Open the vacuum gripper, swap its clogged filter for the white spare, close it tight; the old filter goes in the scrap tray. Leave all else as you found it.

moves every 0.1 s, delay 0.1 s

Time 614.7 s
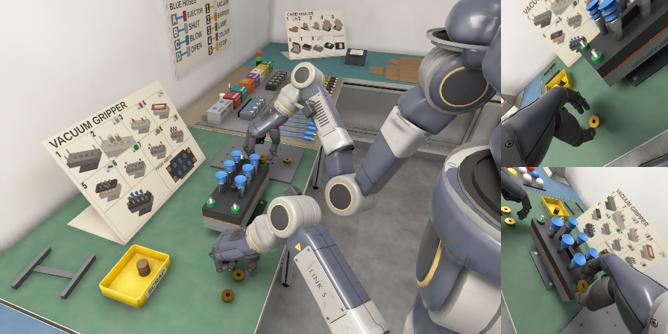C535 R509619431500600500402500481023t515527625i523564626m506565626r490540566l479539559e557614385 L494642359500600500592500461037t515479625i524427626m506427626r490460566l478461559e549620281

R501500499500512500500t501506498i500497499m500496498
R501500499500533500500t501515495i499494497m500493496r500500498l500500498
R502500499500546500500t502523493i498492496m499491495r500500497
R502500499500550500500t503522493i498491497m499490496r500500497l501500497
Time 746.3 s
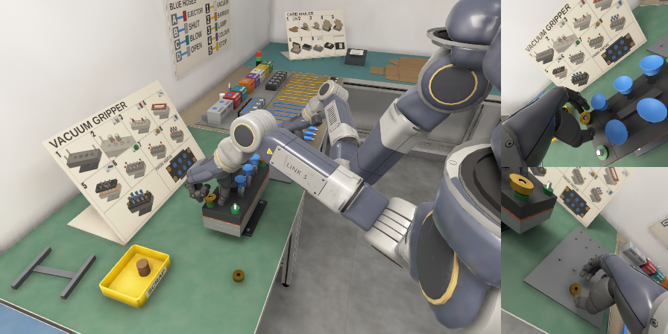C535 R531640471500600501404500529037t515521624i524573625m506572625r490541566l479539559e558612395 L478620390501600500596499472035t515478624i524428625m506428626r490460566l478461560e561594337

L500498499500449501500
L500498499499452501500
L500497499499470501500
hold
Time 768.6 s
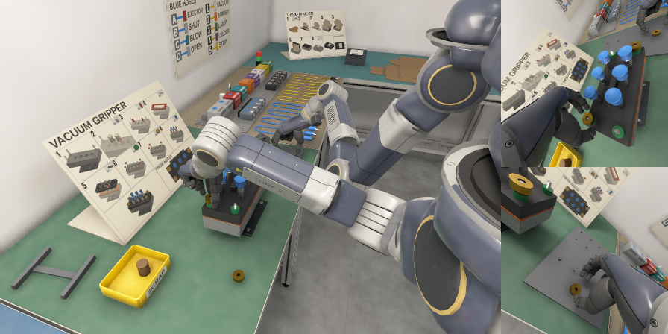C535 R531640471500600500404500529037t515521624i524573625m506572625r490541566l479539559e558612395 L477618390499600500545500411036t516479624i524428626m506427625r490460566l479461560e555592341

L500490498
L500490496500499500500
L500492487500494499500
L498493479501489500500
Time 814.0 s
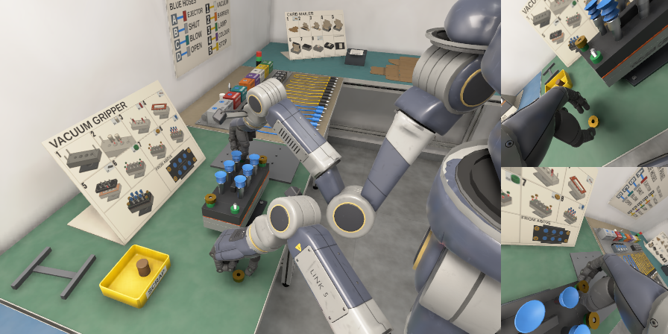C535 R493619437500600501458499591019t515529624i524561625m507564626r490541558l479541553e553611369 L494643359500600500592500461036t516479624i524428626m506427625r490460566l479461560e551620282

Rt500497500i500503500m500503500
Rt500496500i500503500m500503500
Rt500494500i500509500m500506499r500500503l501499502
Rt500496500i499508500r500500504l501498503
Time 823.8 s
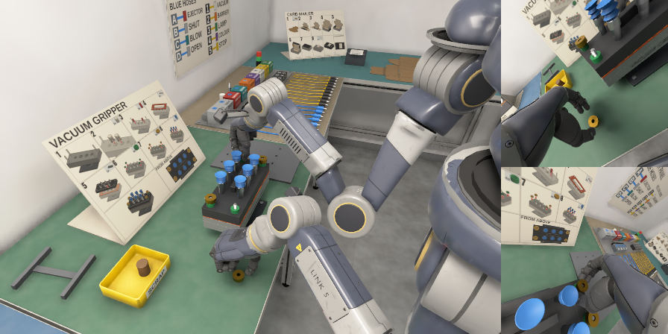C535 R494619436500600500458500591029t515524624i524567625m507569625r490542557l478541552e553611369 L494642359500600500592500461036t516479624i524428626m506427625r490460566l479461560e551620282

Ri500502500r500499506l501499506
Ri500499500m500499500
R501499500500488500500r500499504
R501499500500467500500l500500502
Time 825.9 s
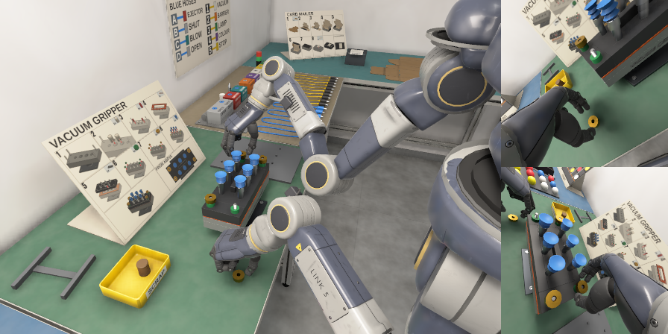C535 R494619436500600501409500458029t515524624i524569625m506568625r490540566l479539560e544605392 L494643359500600500592500461036t516479624i524428626m506427625r490460566l479461560e551620282

Rt500503500i500496500m500495500
Rt500503500i500496500m500495500
Rt500503500i500496500m500500499
R501500500500504500500t500498500i500496500m500501499e498499496
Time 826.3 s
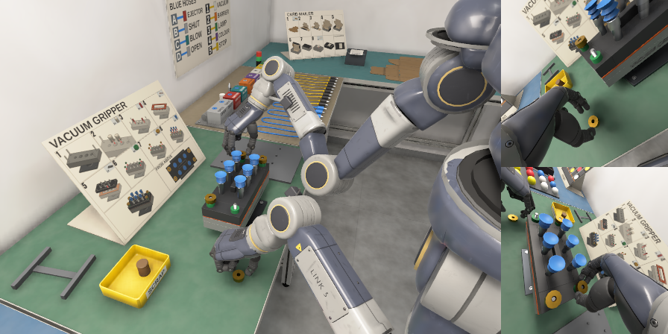C535 R494619436500600501409500458022t515527624i524563625m507563626r490540566l479539560e544605392 L494643359500600500592500461036t516479624i524428626m506427625r490460566l479461560e551620282

R501500500500522500500i500496500
R500500499500541500500t500504499i500499499m500496499
R501500499500549500500t501513497i499496498m499493498r500500497l500500498
R501500499500551500500t501519496i498494498m499490497
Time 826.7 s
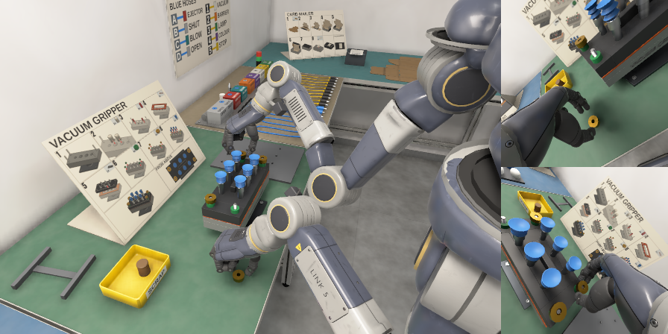C535 R494620436501600500400501499021t515527624i524561625m507564625r490540566l479539560e547608385 L494643359500600500592500461036t516479624i524428626m506427625r490460566l479461560e551619282

R501499500500551500500t502519495i498492498m499489496r500500497l501500497e517509471
R501499500501551500500i498491497m500488496r500500497
R501500499501551500500l501500498
R501500499500548500500r500500497l500500498
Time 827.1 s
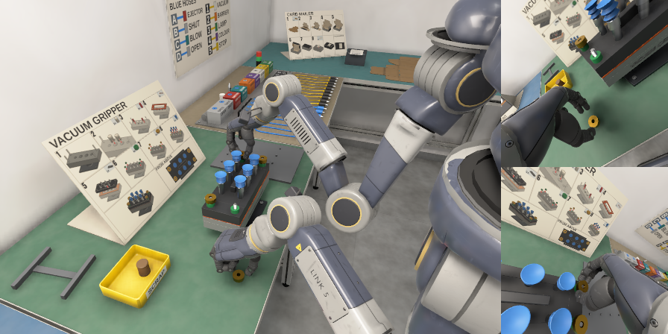C535 R493619436500600500428500570018t516530624i523561625m506564626r491540562l479539557e554612373 L494643359500600500592500461036t516479624i524428626m506427625r490460566l479461560e551619282

R502499499500530500500l500500498
Rm499488495r500500497l500500498
hold
Rt500517495r499501498l500501498
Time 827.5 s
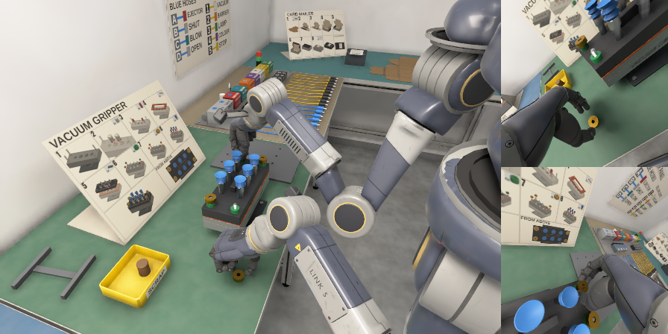C535 R493619437500600501458499591018t516530624i523561625m506564626r491540559l479540554e553611369 L494643359500600500592500461036t516479624i524428626m506427625r490460566l479461560e551619282

Rt500512496i499493497m500491496
Rt500504499i500497499m500497499r500500501l501500500
Rt500499500i500501500m500501500l500499501
Rt500498500i500502500m500502500
Rt500497500i499503500m500503500
Rt500496500i499503500m500503500
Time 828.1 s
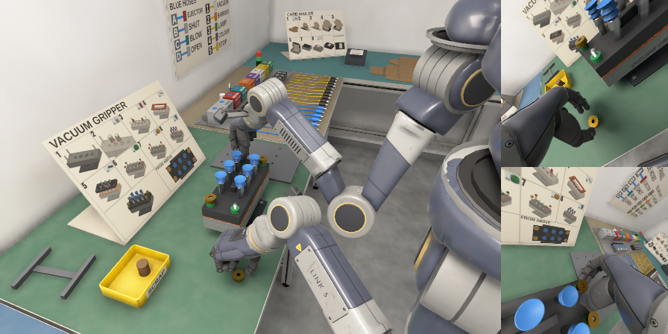C535 R494619436500600501458499591023t516528624i524564625m505567626r490540559l479539554e553611369 L494642359500600500592500461036t516479624i524428626m506427625r490460566l479461560e551619282

Rt499494500i499508500m500506499r500500502l500500502
Ri500508500m501504499r500499503
Ri500505500r500498503
Ri501501500r500500502l500500502
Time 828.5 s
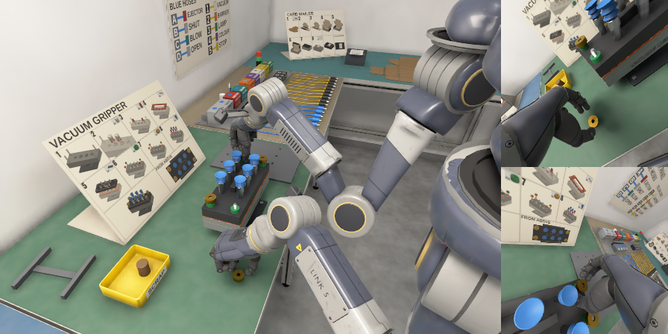C535 R494619436500600500458500591035t515522624i523573625m506572625r491540561l478539555e553611369 L494642359500600500592500461036t516479624i524428626m506427625r490460566l479461560e551619282

R500500499500497500500i500499500r500500502
R500500499500478500500i500499500
R501500500500459500500r500501503l501500503
R502499501500451500500e497501516
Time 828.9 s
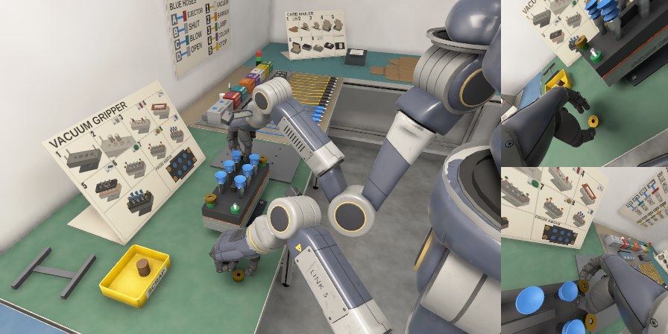C535 R493620436501600500438500578036t515522624i523572625m506572625r491539564l478539557e554612370 L494643359500600500592500461036t516479624i524428626m506427625r490460566l479461560e551619282

R502499500500449500500l500500502
R500498499500448501500
R500499499499448501500
R501499500499448500500
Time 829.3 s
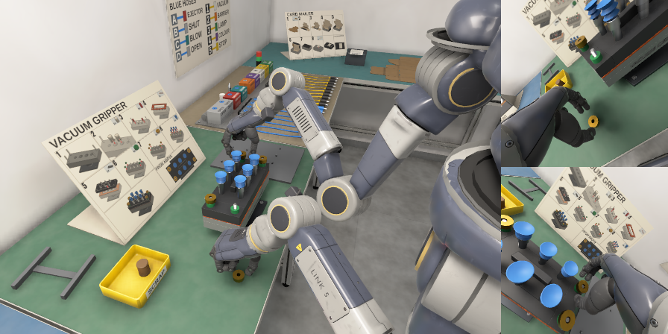C535 R494620436501600501401501512036t515522624i523572625m506572625r491540566l479539560e551611379 L494642359500600500592500461036t516479624i524428626m506427625r490460566l479461560e551620282

R501498500500452501500
R501498500500471501500e487488519
hold
R501498498500499500500
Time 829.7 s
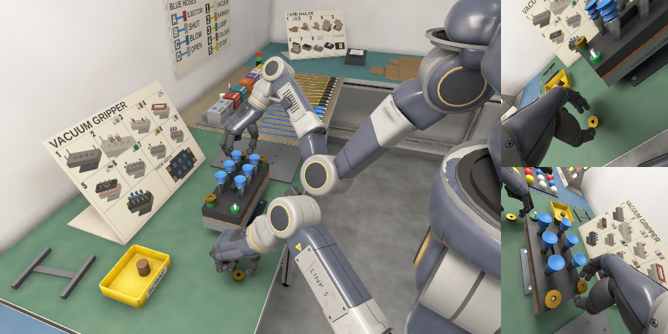C535 R494620437500600501409500458036t515522624i523572625m506572625r491540566l478539560e544605391 L494643359500600500592500461036t516479624i524428626m506427625r490460566l479461560e551620282

hold
Rt500503500i500496500m500496500
Rt500504500i500495500
Rt500504500i500495500m500496500
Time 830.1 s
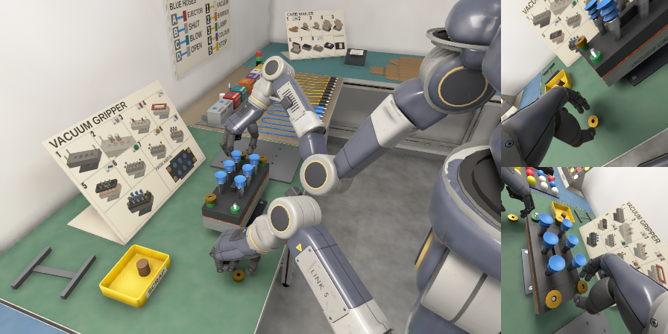C535 R494619436500600501409500458032t515523624i523570625m506570625r491540566l478539560e543605391 L494642359500600500592500461036t516479624i524428626m506427625r490460566l479461560e551620282

Rt500503500i500495500m500496500
Rt500503500i500495500m500496500
Rt500503500i500495500m500496500
Rt500504500i500495500m500496500
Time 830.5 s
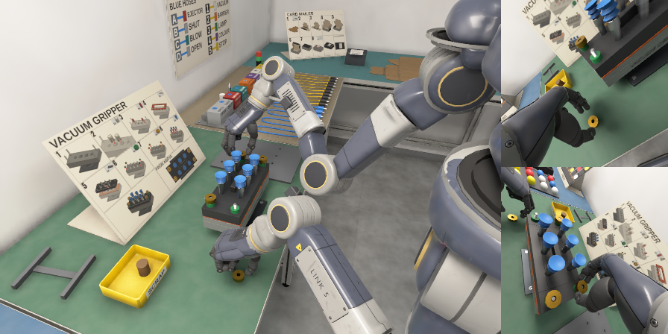C535 R494619436500600501409500458023t515527624i524564625m506565625r491540566l478539560e543605391 L494643359500600500592500461036t516479624i524428626m506427625r490460566l479461560e551620282

Rt500501500i500499500m500499500
Rt500508498i499497498m500497498r500500499l500500499
Rt501515495i499493497m499494497r500500497l501500497
R501500499500503500500t502519494i499491497m499491496
R500500499500521500500r500500497l501501497
R500500499500541500500t502518495i498491497m500491497r499500497
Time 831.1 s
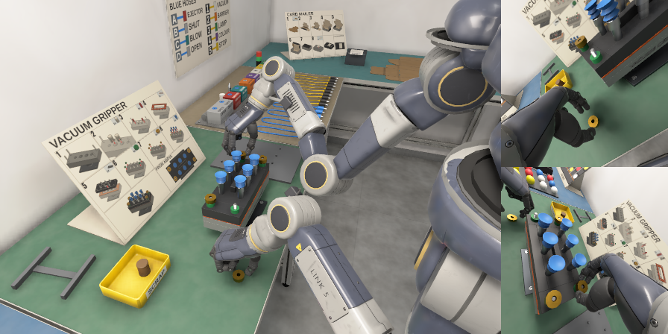C535 R494619436500600501408500460019t515529624i524562625m506563625r491540563l479539557e543605391 L494643359500600500592500461036t516479624i524428626m506427625r490460566l479461560e551620282

R501500499500550500500l500500498
R501500499500551500500r500500497l500500498e520512468
R501500499500551500500l500500498
R501500499500551500500r500501497l500501498
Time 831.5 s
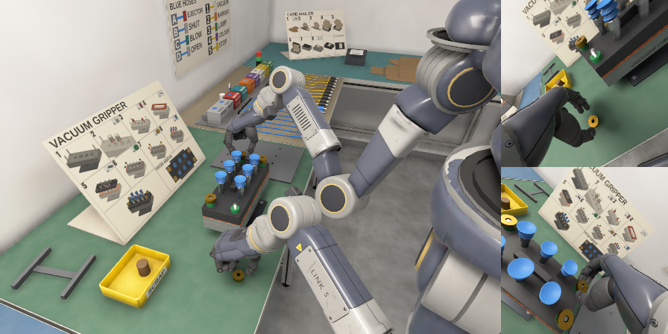C535 R494619436500600500404500528018t514530624i524562625m506563625r490540560l479540555e551611378 L494642359500600500592500461036t516479624i524428626m506427625r490460566l479461560e551619282

R501500499501551500500
R501500498501548499500
R501500498501530499500i498490497r500501498l500501498
hold
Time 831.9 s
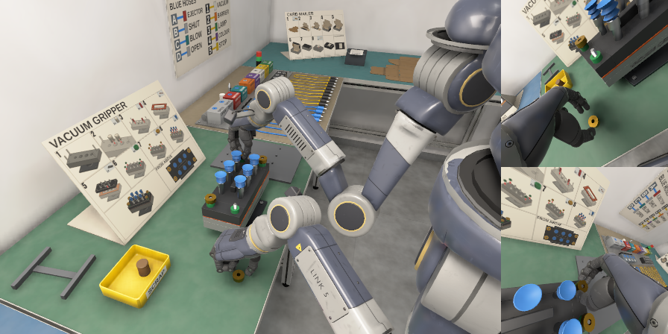C535 R494619437500600500450500586018t515530624i524562625m506564625r490541558l479541553e554611369 L494643359500600500592500461036t516479624i524428626m506427625r490460566l479461560e551619282

R501500499500502500500
Rt503516495m500490496r499502499
hold
Rt502512496i499492497m500493497r500501500
